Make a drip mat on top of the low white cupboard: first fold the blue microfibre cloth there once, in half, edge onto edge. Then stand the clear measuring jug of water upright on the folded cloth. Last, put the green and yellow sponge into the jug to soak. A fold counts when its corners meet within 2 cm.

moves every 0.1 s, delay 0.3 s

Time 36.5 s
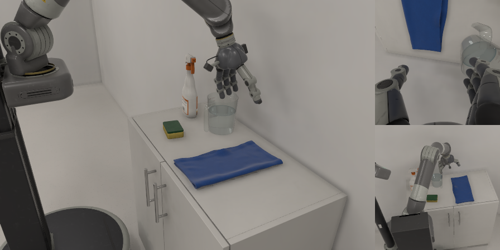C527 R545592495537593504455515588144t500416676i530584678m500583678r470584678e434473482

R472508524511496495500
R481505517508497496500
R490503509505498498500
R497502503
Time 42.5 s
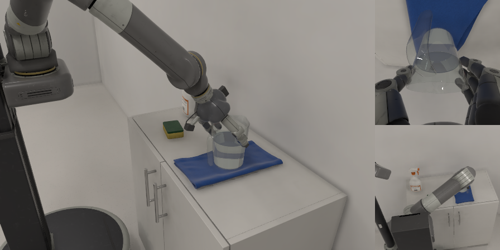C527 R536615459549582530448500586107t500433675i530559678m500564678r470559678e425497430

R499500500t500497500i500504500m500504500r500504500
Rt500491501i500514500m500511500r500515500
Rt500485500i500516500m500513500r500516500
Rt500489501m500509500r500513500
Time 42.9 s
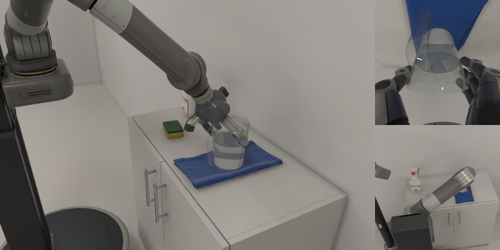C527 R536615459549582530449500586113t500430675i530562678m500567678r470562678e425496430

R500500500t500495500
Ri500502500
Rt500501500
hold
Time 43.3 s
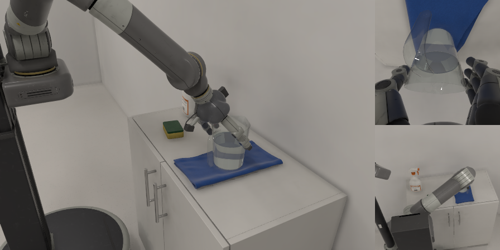C527 R535615459549582530449500586139t500417676i530578678m500579678r470578678e425496430

hold
hold
hold
R497488499499498500500
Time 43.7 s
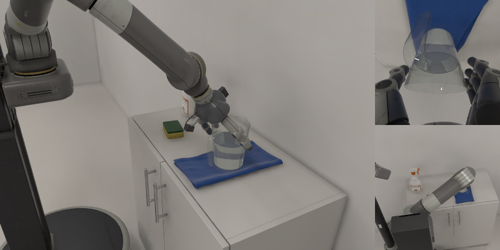C527 R536615459549582530449500586138t500418676i530580678m500580678r470579678e425496430

R495475497499496500500
R492465496498494501500e485481506
R490461497497492501500e484478508
R487464504496488502500
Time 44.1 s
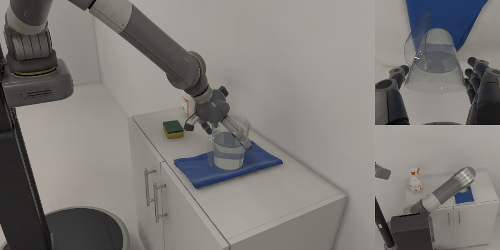C527 R535611459549582530447501585138t500418676i530579678m500580678r470579678e422494430

R483471511496485503500t500505500i500497500m500496500r500496500
R481482518495484503500t500512500i500489500m500488500r500489500e489492502
R480492523495484502500t500512500i500489500m500488500r500489500e493496501
R480497524495483502500i500489500m500488500r500489500e497497502
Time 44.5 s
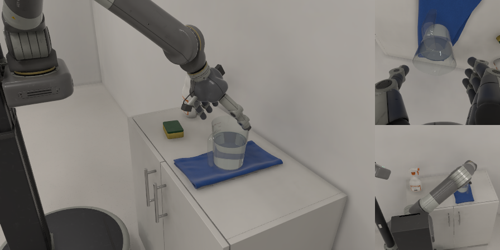C527 R529595459542585532435504576138t500418676i530579678m500580678r470579678e415485433

R481498525494483503500t500505500i500489500m500488500r500489500e499500499
R481500526494483503500t500505500i500489500m500488500r500489500e500501498
R480500526495483503500t500506500i500489500m500489500r500489500e501502498
R480500526495483503500t500508500i500496500m500495500r500495500e503500502
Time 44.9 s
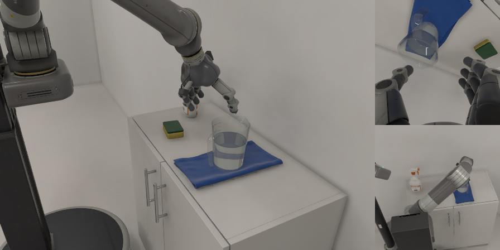C527 R520592469531589534418507556112t500430676i530566678m500565678r470566678e413483434

R480501526494483503500t500509500i500495500m500496500r500495500e504500503
R480502527494484503500t500510500i500496500r500496500e506502501
R480505526495484503500t500501500i500498500r500498500e508505499
R480512525495483503500t500509500i500494500m500493500r500493500e512509499
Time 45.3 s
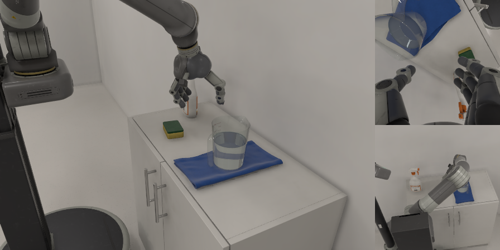C527 R511592481519593532406508532094t500436676i530556678m500554678r470555678e413483434

R481520526494483503500t500504500i500499500m500499500r500499500e517508504
R482530526495484502500
R481538525495485502500t500501500i500501500
R482540522495486502500
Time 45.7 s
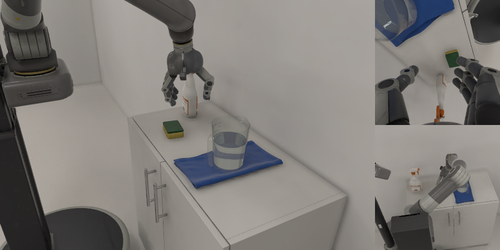C527 R502596492507596527400506506082t500444676i530551678m500549678r470550678e419486435

R484538521495487502500
R486531517496489502500
R491521512497493501500
R495510506499496500500
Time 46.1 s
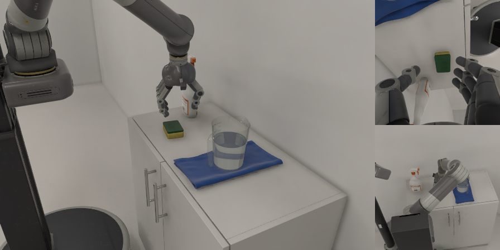C527 R494613503498598520402502482082t500446676i530551678m500551678r470551678e431491440

hold
hold
hold
R500512500
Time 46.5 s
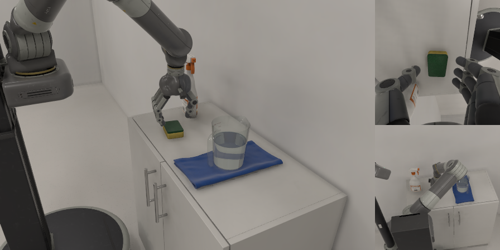C527 R490621507495598517404500472082t500446676i530551678m500551678r470551678e435493442

R499524500
R499528501500499500500
R499527501t500504500i500496500m500496500r500496500
R499523500t500505500i500495500
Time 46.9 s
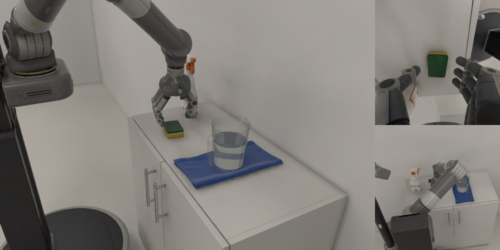C527 R490625507495598517404500473082t500446676i530551678m500551678r470551678e438496443

R500517500r500496500
R500509500i500499500
R500502500499499500500t500508499i500496500m500495500r500495500
Rt500503500i500498500m500498500r500499500e500502498
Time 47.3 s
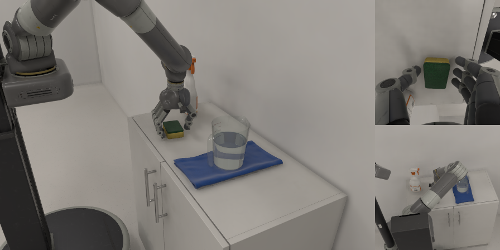C527 R490636507495598517404500472076t500449676i530548678m500548678r470548678e443502443

Rt500503500i500496500m500496500r500496500
Rt500509500i500489500m500490500r500489500
Rt500503500i500499500m500498500r500498500
Rt500512498i500494499m500494499r500495499
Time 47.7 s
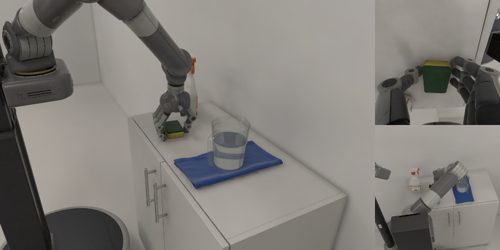C527 R490637508494599516404499471068t500454676i530545678m500545678r470545678e443503443

Rt500523495i500490498m500489498r500490498
Rt500528492i500486497m500484497r500485497
R499498500t500525492i500487497m500484497r500485497
R500488500t500517495i500491499m500486498r500487498
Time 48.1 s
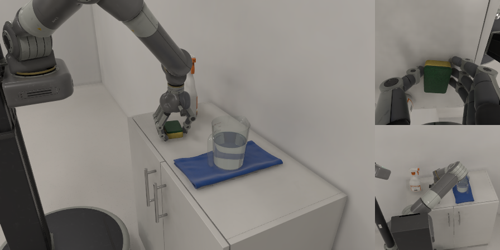C527 R490637507495599516404500471056t500460675i530539678m500540678r470539678e443503443

R500476500t500508499i500496501m500489499r500491499
R500467500t500502501i500500502m500492500r500495500
R499465500t500500501i500502501
R499469500t500500501i500502501m500494499r500497500
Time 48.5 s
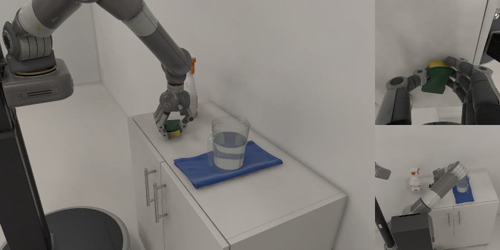C527 R490633507495599516404500471031t500478672i530525675m500532677r470529677e440499443

R500477500t500501501i500502501m500495499
R501487500t500501500i500502501r500497500
Rt500502500r500497500
Rt500502499m500496499
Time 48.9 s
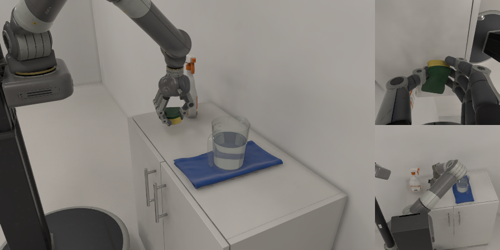C527 R490619507495599516404500471037t500471675i530526677m500532678r470530678e434491443

Ri500501500r500497499
R500499499t500503499i500502500r500498499
R505491495496500498500t500503499
R512481489491500497500m500496499
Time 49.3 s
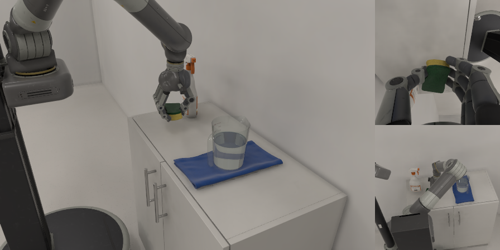C527 R490617507495599516404500471041t500468676i530527678m500532678r470531679e433491443

R517472485487500496500
R521466481485501495500
R523463479483501495500e493477529
R523463479482500495500
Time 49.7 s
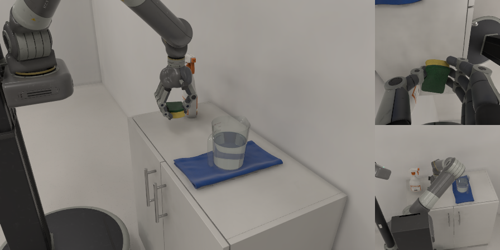C527 R493611504498600507404500471043t500466676i530529678m500532678r470532678e431484450

R523465478482500495500
R524467477482500495500
R527474474482500495500
R531482471482501495500
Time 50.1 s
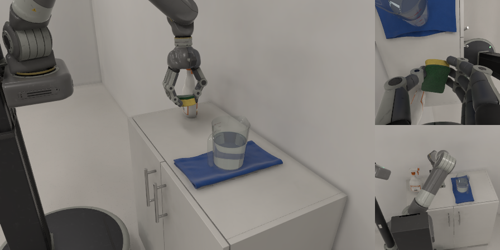C527 R504595494506598482404500471043t500466676i530529678m500532678r470532678e428474462

R533489469482501495500e518507516
R534493467482500494500e520511514
R535495466482500494500e521513514
R534496467482500495500e522516514
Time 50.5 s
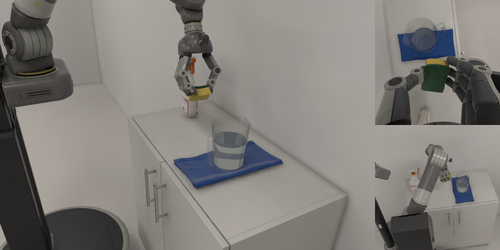C527 R516584481512590457404500472043t500466676i530529678m500532678r470532678e433474471

R532500469482500495500e523518513
R528507472484500495500
R519518482490500496500
R509528491495499498500
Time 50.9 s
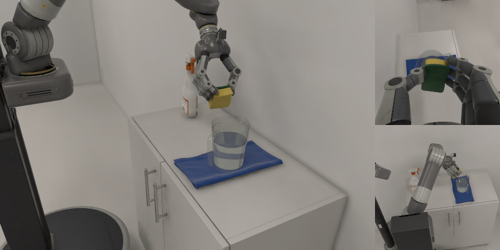C527 R531582466518574436404499473043t500466676i530529678m500532678r470532678e442481477

R503529497
R500526500
R499521500e508512497
R499517500m500496500
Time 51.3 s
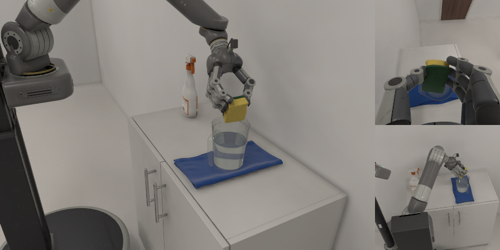C527 R538590458521565427404500473043t500466676i530529678m500532678r470532678e450489479

R500509499t500501500i500503501m500499500r500501500
R500503500t500494500i500509501m500505500r500506500
Rt500490500i500512500m500509499r500510500
Rt500491499i500510499m500508499r500509499
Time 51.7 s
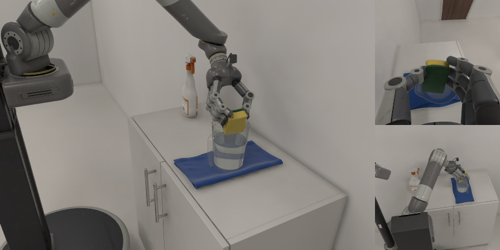C527 R538599458521565427404500472044t500466676i530529678m500533679r470532678e453493478

Rt500493499m500505499r500507499
Ri500503500r500502500
Rt500499500m500500499
Rt500501500m500499500
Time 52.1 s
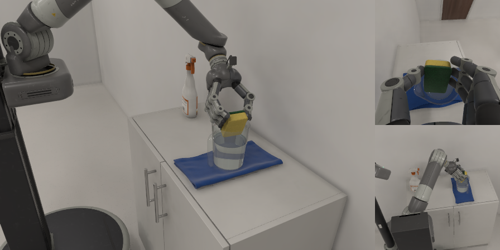C527 R538599458521565427404500472063t500456676i530541678m500542678r470542678e453493478

hold
hold
hold
R499489502501502499500
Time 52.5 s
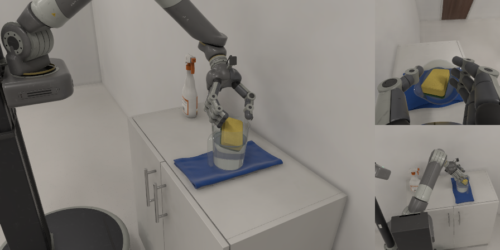C527 R538599458521565427404500472065t500454676i530543678m500543678r470543678e453493478

R497477505502504498500
R492471507504507498500
R485471508506509498500t500496500i500504500m500505500r500504500e485483497
R477472510508512497500t500487500i500513500m500513500r500513500e481480494
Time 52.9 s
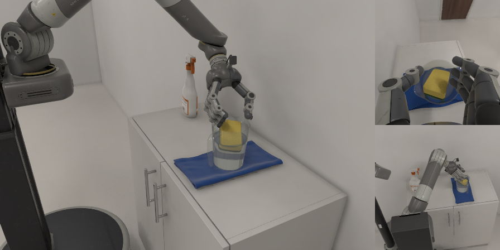C527 R538596459520565427403501474064t500455676i530543678m500543678r470543678e451490479

R469474512509514496500t500488500r500512500
R466474514509515496500
R467476513509514497500
R473480510508512498500
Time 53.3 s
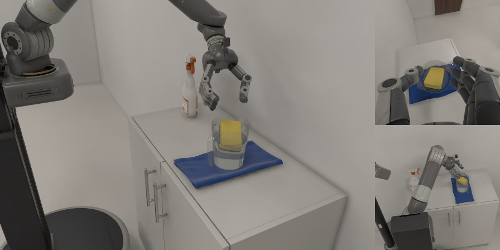C527 R530583463513572431401508490079t500448676i530550678m500550678r470550678e442480477

R480486507506509498500
R489493504504505499500
hold
R500500500500501501500
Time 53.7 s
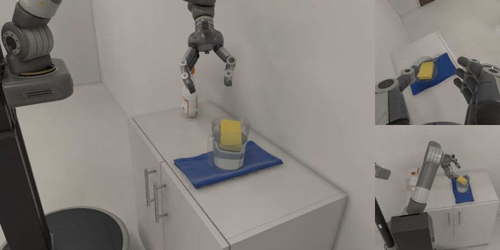C527 R516573469505579439401514510089t500443676i530555678m500555678r470555678e432472477

hold
hold
hold
hold
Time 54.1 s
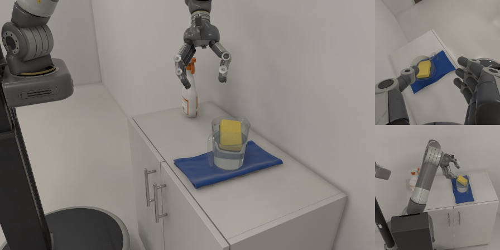C527 R515572470503580441402514513089t500443676i530555678m500555678r470555678e431472477

hold
hold
hold
hold
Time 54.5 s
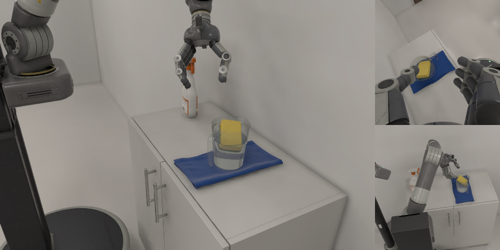C527 R515572470503580441402513513089t500443676i530555678m500555678r470555678e431472477

hold
hold
hold
hold
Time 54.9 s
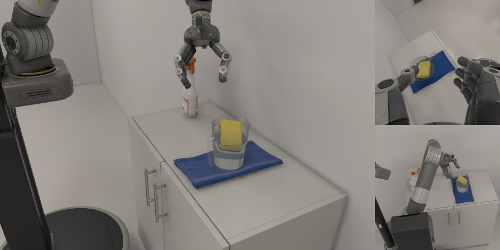C527 R515572470503580441402513513089t500443676i530555678m500555678r470555678e431472477

done
